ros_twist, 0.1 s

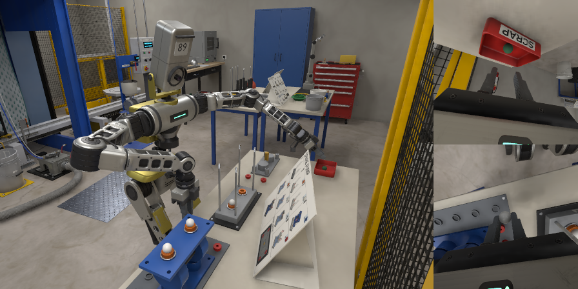R 336 -245 87, 1 0 -100, -12 99 0, 23. L 621 518 91, 69 29 -67, -39 92 0, 36. Base. Camera 877 -859 696, -51 77 -39, 83 55 -1

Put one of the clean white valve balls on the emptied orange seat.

right_twist: {linear: {x: -0.039, y: 0.190, z: 0.117}, angular: {x: 0.00, y: 0.00, z: 0.00}}
right_gripper: {position: 0.017}
left_twist: {linear: {x: -0.171, y: -0.069, z: 0.028}, angular: {x: -0.04, y: 0.11, z: 0.00}}
left_gripper: {position: 0.036}
cmd_vel: {linear: {x: 0.000, y: 0.000}, angular: {z: 0.00}}
